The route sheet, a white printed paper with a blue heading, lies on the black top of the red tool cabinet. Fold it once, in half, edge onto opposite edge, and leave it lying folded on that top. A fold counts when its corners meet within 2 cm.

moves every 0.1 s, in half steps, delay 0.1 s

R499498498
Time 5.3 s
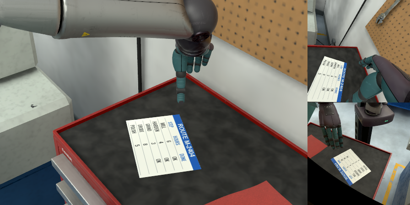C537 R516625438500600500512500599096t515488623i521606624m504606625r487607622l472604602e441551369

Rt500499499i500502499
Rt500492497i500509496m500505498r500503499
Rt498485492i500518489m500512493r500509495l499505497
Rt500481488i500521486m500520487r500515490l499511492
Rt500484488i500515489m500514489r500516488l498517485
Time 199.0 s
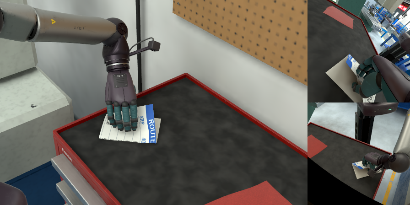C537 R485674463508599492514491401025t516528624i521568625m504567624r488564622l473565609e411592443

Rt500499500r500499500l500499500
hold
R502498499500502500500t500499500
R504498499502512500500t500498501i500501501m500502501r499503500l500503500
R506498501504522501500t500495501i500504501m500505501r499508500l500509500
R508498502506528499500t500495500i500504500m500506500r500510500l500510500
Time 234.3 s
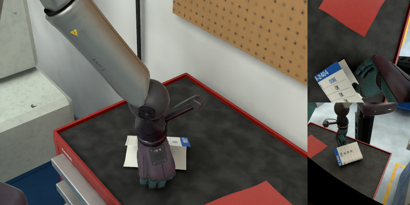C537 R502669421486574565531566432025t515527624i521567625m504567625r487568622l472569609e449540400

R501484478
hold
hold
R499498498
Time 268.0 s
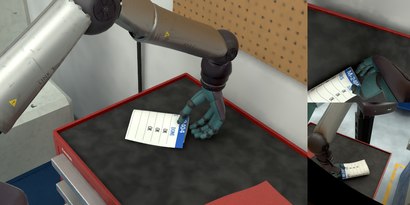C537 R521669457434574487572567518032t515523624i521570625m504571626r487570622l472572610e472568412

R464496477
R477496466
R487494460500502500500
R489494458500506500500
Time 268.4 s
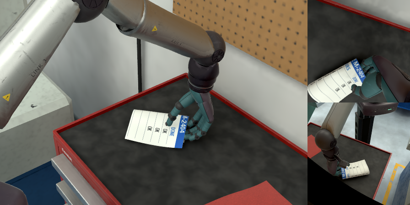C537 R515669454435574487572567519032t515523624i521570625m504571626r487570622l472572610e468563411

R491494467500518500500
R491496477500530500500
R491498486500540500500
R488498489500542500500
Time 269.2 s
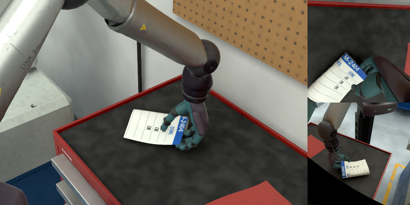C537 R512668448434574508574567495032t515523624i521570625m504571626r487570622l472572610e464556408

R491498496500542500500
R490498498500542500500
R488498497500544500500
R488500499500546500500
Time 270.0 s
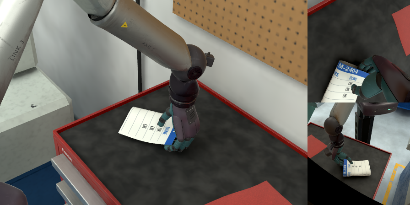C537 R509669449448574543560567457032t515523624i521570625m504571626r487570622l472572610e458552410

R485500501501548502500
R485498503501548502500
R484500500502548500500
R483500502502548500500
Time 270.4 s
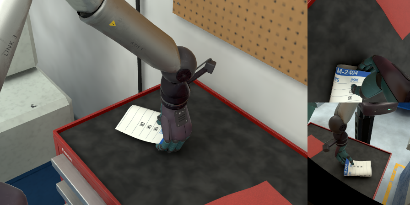C537 R507669450462573556544568442032t515523624i521570625m504571626r487570622l472572610e454550411

R484502500502548500500
R483500502502548500500
R485500503502548500500
R484500500502548500500
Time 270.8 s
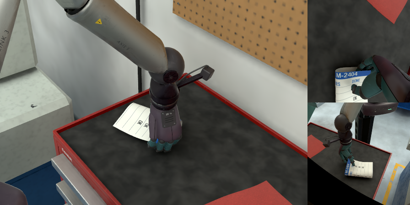C537 R505669451479572566526569432032t515523624i521570625m504571626r487570622l472572610e448549413

R484500500502548500500
R484500500502548500500
R483500502502548500500
R483502502502546500500
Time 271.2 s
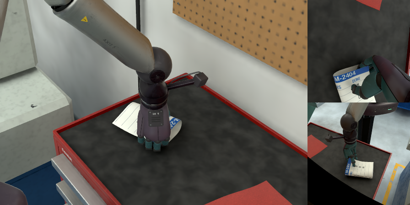C537 R503669452499572570505570428032t515523624i521570625m504571626r487570622l472572610e443548415

R487500501502532500500
R494500499
hold
hold
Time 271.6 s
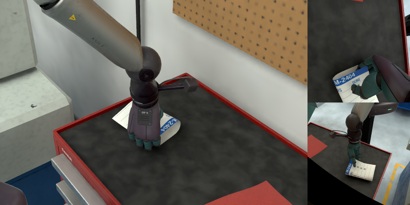C537 R502670452514571569490570430032t515523624i521570625m504571626r487570622l472572610e438548417

R495500495500516500500
R489500493500532500500
R482502496500544500500
R479500501500546500500
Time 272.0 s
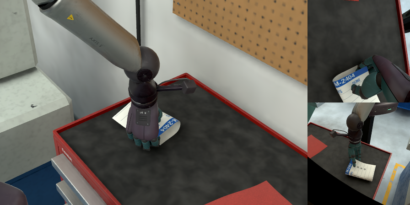C537 R502670452519571568484570431032t515523624i521570625m504571626r487570622l472572610e437549417

R478500507500546500500
R477500511500546500500m499500500
R476500515500544500500
R475500519500540500500
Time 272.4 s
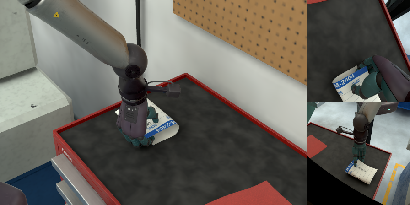C537 R499670452537571560466570438032t515523624i521570625m504570626r487570622l472572610e429550421

R472500522500530500500
R472500522500522500500
R474500523
R476500521
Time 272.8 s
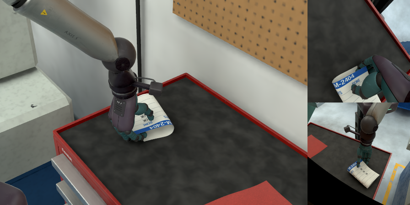C537 R495670455547571552455570445031t515523624i521570625m504570625r487570622l472572610e421553424

R484500517
Rm501501500
hold
hold
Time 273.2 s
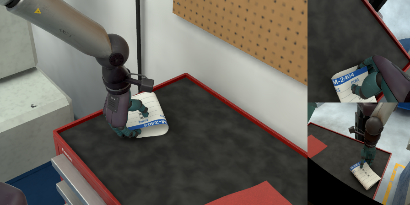C537 R491670459549571550453570447031t515523624i521570625m504569625r487570622l472572610e418554425

hold
R501498496m500502500
R501496494502498500500
R505496489502490500500
R508498483502482500500m499501500
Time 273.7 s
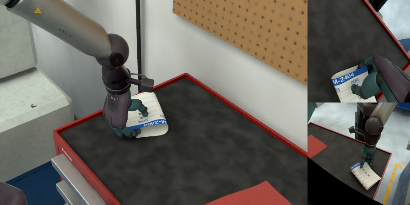C537 R491670459549571550453570446032t515523624i521570625m504570625r487570622l472572610e418553425

R509498481500476500500
R509498481500472500500m500499500
R506498485500472500500
R505498487500472500500
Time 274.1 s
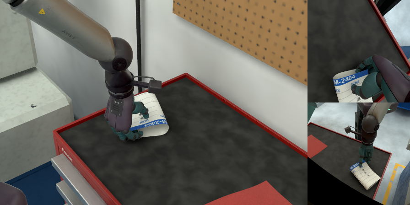C537 R492670456541571557461570441032t515523624i521570625m504570625r487570622l472572610e422551422

R503500488
R501500494500490500500
hold
R500498498
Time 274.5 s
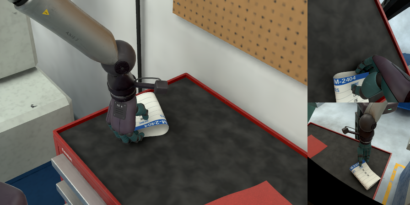C537 R493670455535571561467570437032t515523624i521570625m504570625r487570622l472572610e425549420

hold
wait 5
R501498496501512502500
R501498496503524505500
R501498496504530507500
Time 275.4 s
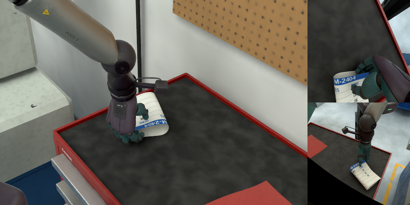C537 R493670455535571561466570437032t515523624i521570625m504570625r487570622l472572610e425549420

R499498498504528507500
R499498498506526508500
R499500498506526508500
R496500499506532508500
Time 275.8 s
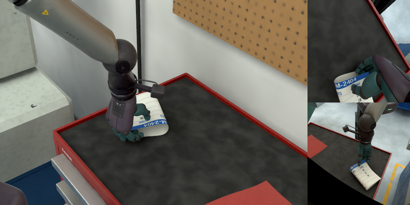C537 R493670455542571556453570446032t515523624i521570625m504570625r487570622l472572610e425550421

R494500501506538508500
R492498506505540505500
R492498508503536503500
R490498514502530500500
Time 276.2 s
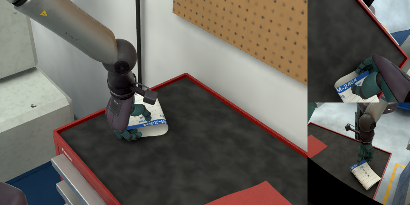C537 R493670455549571550442570458032t515523624i521570625m504570625r487570622l472572610e424550422

R490500518500522500500
R494498515500514498500
hold
R500500500
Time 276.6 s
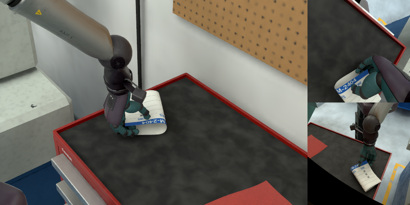C537 R491670458557571541435570469032t515523624i521570625m504570625r487570622l472572610e420552424

hold
hold
R503500505493498502500
R508500510487500503500
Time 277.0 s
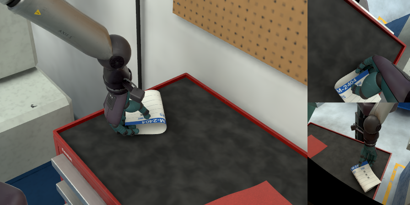C537 R491670458558571540435570470032t515523624i521570625m504570625r487570622l472572610e419552424

R511502515480500506500e488544534
R511504515477500509500e482560543
R508504510479500511500e478570548
R506504508481498512500e481572545
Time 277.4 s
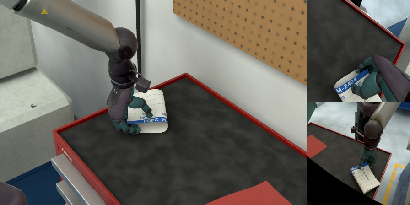C537 R493671460555577532432563462032t515523624i521570625m504570625r487570622l472572610e418559429

R503504503487500509500e489552530
R502504500
hold
hold
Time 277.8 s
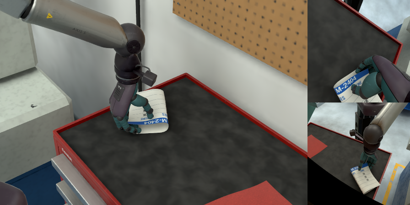C537 R493671461550582526429557458031t515523624i521570625m504570625r487570622l472572610e415568434

hold
R506500501500498508500
R510500502500498516500
R512500503500498518500
R510502500500500516500
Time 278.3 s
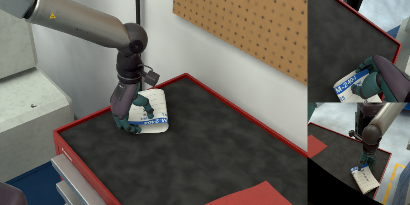C537 R493672461547584526427554457031t515523624i521570625m504570625r487570622l472572610e418568435

R504502499500500510500
hold
hold
Ri500502500
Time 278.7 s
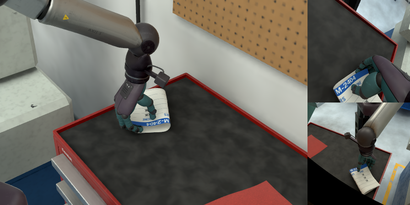C537 R494672462540588526424548457031t515523624i521568625m504570625r487570622l472572610e423569435

hold
Ri500503500
hold
R500498498i500503501
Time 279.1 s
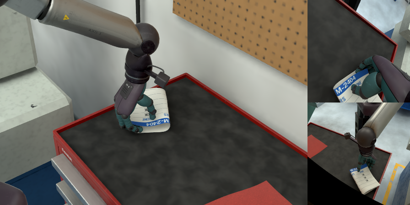C537 R494672462540588526424548457031t515523624i521569625m504570625r487570622l472572610e423569435

R503498497
R506498493
R509500488i500503501
R512500482
R516500477
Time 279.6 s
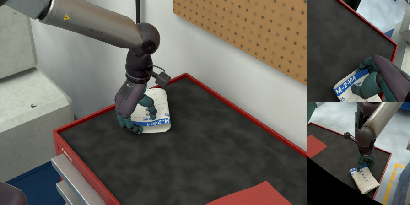C537 R495672461540588526424548457031t515523624i521569625m504570625r487570622l472572610e423569435

R519500472
R524502469
R524502467i500503500
R527502465
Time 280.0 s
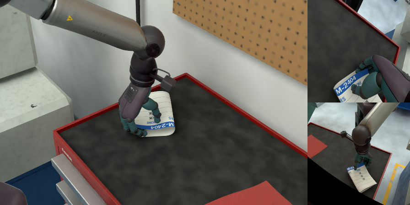C537 R498672457540588526424548457031t515523624i521569626m504570625r487570622l472572610e425568434

R527500465
R527500465
R525500465
R522500466
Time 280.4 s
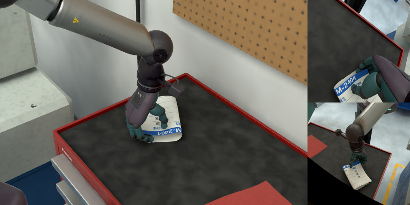C537 R502672452540588526424548457032t515523624i521570625m504570625r487570622l472572610e429568433

R519500472
R515500479
R512500484i501503501
hold
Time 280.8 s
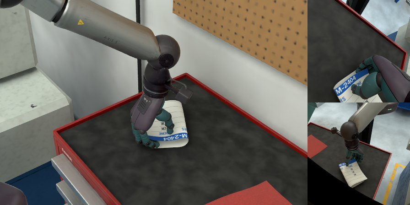C537 R506672447540588526423548457031t515523624i521570625m504570625r487570622l472572610e432567433

hold
hold
hold
R498496500503502486500
R496492499508506473500
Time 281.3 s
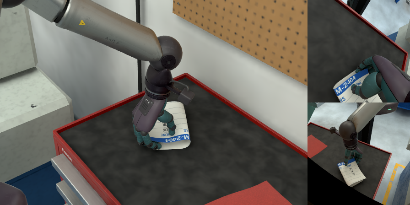C537 R506672446540588526423548457031t515523624i521570625m504570625r487570622l472572610e432567433

R488490499510512465500e430484500
R484492498510518467500
R483494502506524477500i500499499
R486498505501526486500i500498499e452518513
